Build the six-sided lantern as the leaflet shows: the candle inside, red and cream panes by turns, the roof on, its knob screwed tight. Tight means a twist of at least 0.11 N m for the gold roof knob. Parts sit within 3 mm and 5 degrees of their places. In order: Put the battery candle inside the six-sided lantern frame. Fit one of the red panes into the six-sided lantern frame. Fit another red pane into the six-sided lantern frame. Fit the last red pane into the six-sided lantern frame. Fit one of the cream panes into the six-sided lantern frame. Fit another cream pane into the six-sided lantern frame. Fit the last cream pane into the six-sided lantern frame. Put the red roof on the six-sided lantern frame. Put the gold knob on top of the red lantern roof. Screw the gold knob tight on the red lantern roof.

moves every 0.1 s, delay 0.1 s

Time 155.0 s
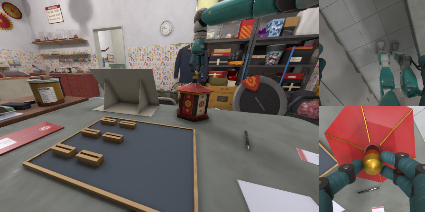C521 R550509395499600500582500557022t500480646i512520647m488519646e588458331 L403488238500600500569500572126t500575645i512426647m488426647e391448167 E454520

R501500500500557500500
R502500500500557499500
R502500500499557499500
R502501500499557500500
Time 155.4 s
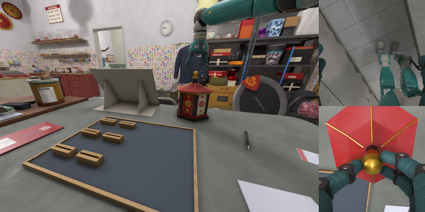C521 R550509395500600500597500477022t500479646i512519647m488518646e588458331 L403488238500600500569500572126t500575645i512426647m488426647e391448166 E454520

R502501500500556500500
R502501500500556500500
R502501500499557500500
R502501499499557500500
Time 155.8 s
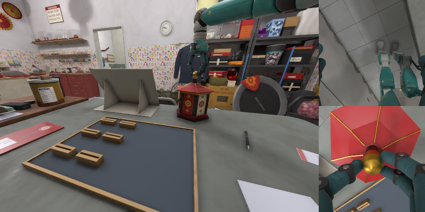C521 R550509396499600500549501413022t500479646i512519647m488518646e588458331 L403488238500600500569500572126t500575645i512426647m488426647e391448166 E454520

R502501499499557499500
R502501499499557499500
R501501499499557500500
R501501498500557500500e501495499
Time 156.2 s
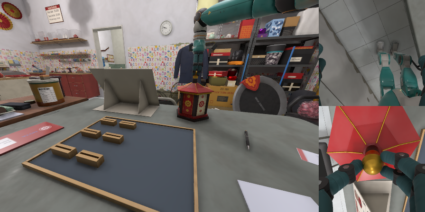C521 R550509396500600500468500405022t500479646i512520647m488518646e587458331 L403488238500600500569500572126t500575645i512426647m488426647e391448166 E454520

R501501498500557500500
R501501499499556500500
R501501499499557500500
R500501499499556500500
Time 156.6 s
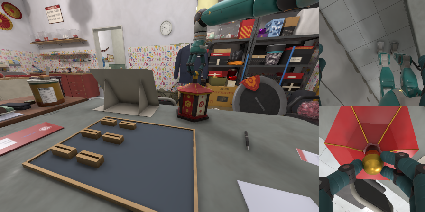C521 R550509396500600500408500460022t500480646i512520647m488518646e588458331 L403488238500600500569500572126t500575645i512426647m488426647e391448166 E454520

R500501498499556500500
R499501499500556500500
R499501499500557500500
R500500499500544500500
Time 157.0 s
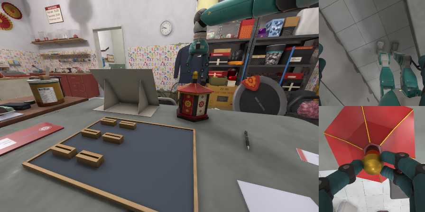C521 R550510395500600500409500541022t500480646i512520647m488519646e587458331 L403488238500600500569500572126t500575645i512426647m488426647e391448166 E454520

R500500500500522500500
hold
hold
Rt500511496i500492497m500494498
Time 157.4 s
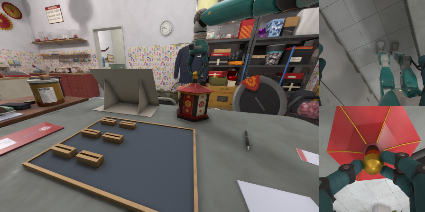C521 R550509395500600500425500566022t500480646i512520647m488519646e587458331 L403488238500600500569500572126t500575645i512426647m488426647e391448166 E454520

Rt500504499i500497499m500498499
Rt500499500i500501500m500501500
Rt500498500i500502500m500502500
Rt500497500i500503500m500503500
Rt500496500i500504500m500504500
Rt500496500m500504500
hold
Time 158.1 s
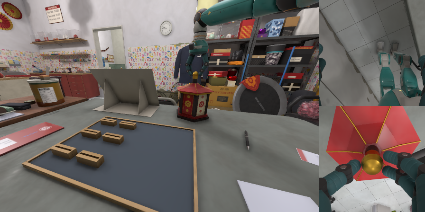C521 R550510395500600500425500566031t500475646i512524647m488523646e587458331 L403488238500600500569500572126t500575645i512426647m488426647e391448166 E454520

Rt500499499
hold
R500500500500497500500
R500501500500478500500
R500501500500458500500
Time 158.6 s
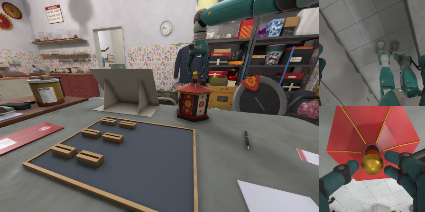C521 R550510395500600500424500565034t500473645i512525647m488525646e587458331 L403488238500600500569500572126t500575645i512426647m488426647e391448166 E454520

R500500499500448500500
R500500499500447500500
R500500500500447500500
R500500500500446500500
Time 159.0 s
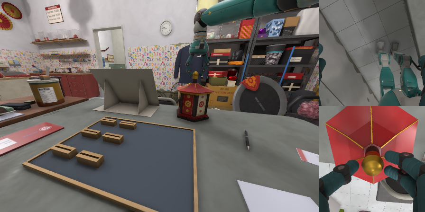C521 R550510395500600500400500502034t500473645i512525647m488525646e588458331 L403488238500600500569500572126t500575645i512426647m488426647e391448166 E454520

R500500500500446500500
R500499500500446500500
R500500500500446500500
R500501500500446500500e500498499
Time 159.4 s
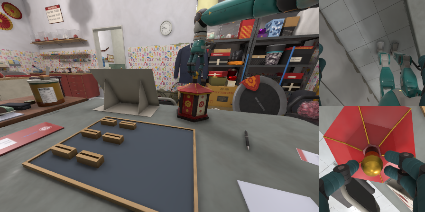C521 R550510395499600500429500430034t500473645i512525647m488525646e588458331 L403488238500600500569500572126t500575645i512426647m488426647e391448166 E454520

R500501500500446500500
R500500500501446500500
R500500500500447500500
R501500500500451500500
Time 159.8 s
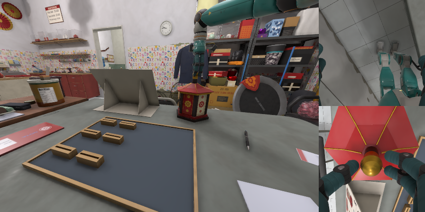C521 R550510395499600500501500400034t500473645i512525647m488525646e588458331 L403488238500600500569500572126t500575645i512426647m488426647e391448166 E454520

R500500500500468500500
hold
hold
hold
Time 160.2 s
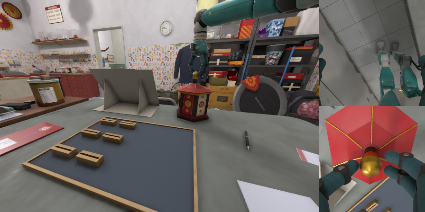C521 R550510395500600500547500412034t500473645i512525647m488525646e588458331 L403488238500600500569500572126t500575645i512426647m488426647e391448166 E454520

Rt500504500i500494499m500495500
hold
Rt500504500
Rt500499500i500495500m500495500
Rm500495500
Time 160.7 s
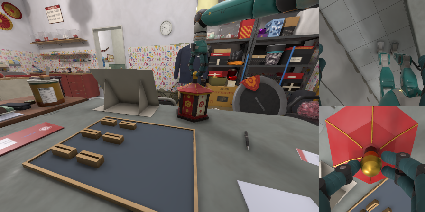C521 R550510395500600500546500411027t500476645i512520646m488520646e588458331 L403488238500600500569500572126t500575645i512426647m488426647e391448166 E454520

Ri500496500m500495500
Ri500495500m500501500
Ri500498500m500501500
R500500500500509500500t500510498i500494498m500492498
R500500501500526500500t500518494i500488495m500486495
R500500501500539500500t500515494
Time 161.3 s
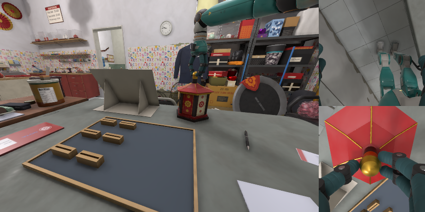C521 R550510395500600500542500409025t500475645i512516647m488518647e588458331 L403488238500600500569500572126t500575645i512426647m488426647e391448166 E454520

R500500501500544500500t500516494i500487495m500486495
R500500501500544500500
R500500501500544500500t500517494i500486494m500484494
R500500500500540500500t500519493i500484494m500482493
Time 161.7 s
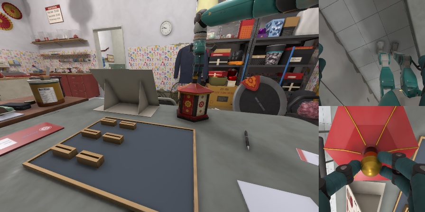C521 R550510395499600500482500402022t500477645i512516646m488517647e588458331 L403488238500600500569500572126t500575645i512426647m488426647e391448166 E454520

R500499500500534500500t500521491i500482492m500481492
R500499501500530500500t500523490m500480491
R500500501500529500500t500520492i500484493m500482492
R500500500500528500500t500517493i500486494m500484493
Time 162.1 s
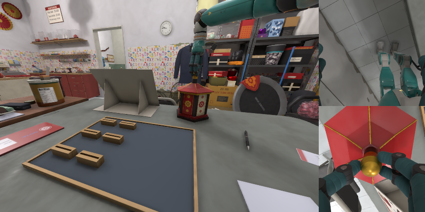C521 R550510395499600500435500424021t500477644i512515646m488517646e588458331 L403488238500600500569500572126t500575645i512426647m488426647e391448166 E454520

R501500500500528500500t500520492i500484493m500482492
R501500500500528500500t500519493i500485494m500483493
R501500500500528500500t500516494i500487495m500485494
R501500500500522500500t500519493i500485494m500483493
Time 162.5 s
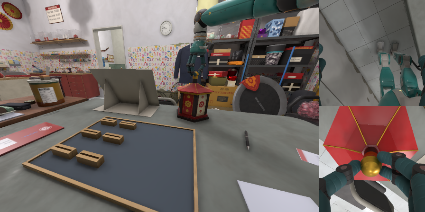C521 R550510395499600500410500457022t500477645i512515646m488517646e588458331 L403488238500600500569500572126t500575645i512426647m488426647e391448166 E454520

R501500500500511500500t500521491i500483493m500481492
Rt500522490i500482492m500480491
Rt500522491
hold
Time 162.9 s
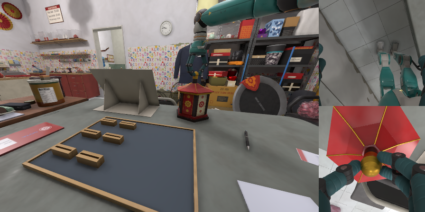C521 R550510395499600501403500475021t500478644i512515646m488517646e588458331 L403488238500600500569500572126t500575645i512426647m488426647e391448166 E454520

R501500500499504500500
R501500500499509500500
R501501500500513500500
R501500500500515500500
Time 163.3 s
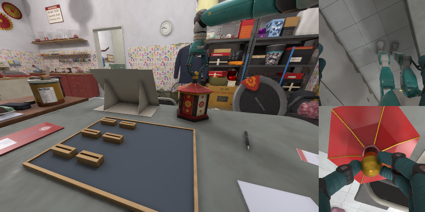C521 R550510395499600500401499483021t500478644i512515646m488517646e588458331 L403488238500600500569500572126t500575645i512426647m488426647e391448166 E454520

R501500500500512500500
hold
R501500500500502500500
hold
